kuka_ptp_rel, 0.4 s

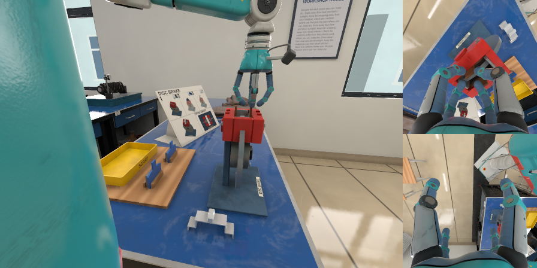R joints 122 62 -69 90 -52 115 155, 366 -206 1383, 0 0 -100, 0 100 0, 126, tips 0 -73 123, 72 0 123, 0 72 123, -72 0 123. L joints 89 75 -89 89 -76 81 -104, 495 389 1079, 0 -1 -100, -71 -71 0, 26, tips 0 20 123, 20 0 123, 0 -20 123, -20 0 123. Torso joints 525. Base. Head 57 21. Camera 127 78 1158, 51 78 -35, 84 -55 0

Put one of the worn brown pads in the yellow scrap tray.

L: PTP_REL {A1 -1.10, A2 -0.02, A3 -0.24, A4 0.56, A5 -0.63, A6 -1.28, A7 0.28}
L: GRIP(21.5)
L: SET_thumb({thumb_x 0.0, thumb_y 1.0, thumb_z 0.3})
L: SET_index({index_x -5.9, index_y 0.0, index_z 0.2})
L: SET_middle({middle_x 0.0, middle_y 0.0, middle_z 0.2})
L: SET_ring({ring_x 3.9, ring_y 0.0, ring_z 0.6})
